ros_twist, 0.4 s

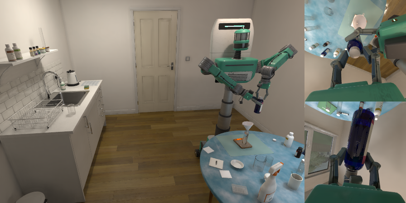R 509 1 415, 52 74 -42, -82 58 0, 46. L 504 -2 462, 0 0 -100, -73 -69 0, 42. Base. Camera 1752 -969 1010, -91 6 -40, 7 100 -1

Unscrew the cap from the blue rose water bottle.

right_twist: {linear: {x: 0.000, y: 0.000, z: 0.000}, angular: {x: 0.00, y: 0.00, z: 0.00}}
right_gripper: {position: 0.037}
left_twist: {linear: {x: 0.000, y: 0.001, z: -0.001}, angular: {x: 0.00, y: 0.00, z: 0.00}}
left_gripper: {position: 0.002}
cmd_vel: {linear: {x: 0.000, y: 0.000}, angular: {z: 0.000}}
